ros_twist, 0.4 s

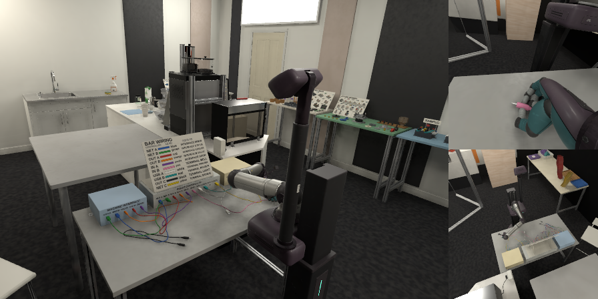R 395 -346 -4, -24 -41 -88, -87 50 0, 4, tips 18 30 106, 19 56 108, 6 43 74, -10 40 66, -22 39 60. Base. Camera -609 924 901, 73 -59 -34, -62 -79 4

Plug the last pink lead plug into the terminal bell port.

twist: {linear: {x: 0.003, y: 0.000, z: 0.011}, angular: {x: 0.00, y: 0.00, z: 0.00}}
gripper: {position: 0.000}
thumb: {thumb_x: 0.001, thumb_y: 0.022, thumb_z: -0.009}
index: {index_x: 0.002, index_y: -0.018, index_z: -0.010}
middle: {middle_x: 0.001, middle_y: 0.001, middle_z: -0.012}
ring: {ring_x: 0.000, ring_y: 0.000, ring_z: -0.009}
little: {little_x: 0.003, little_y: 0.001, little_z: -0.010}
cmd_vel: {linear: {x: 0.000, y: 0.000}, angular: {z: 0.000}}
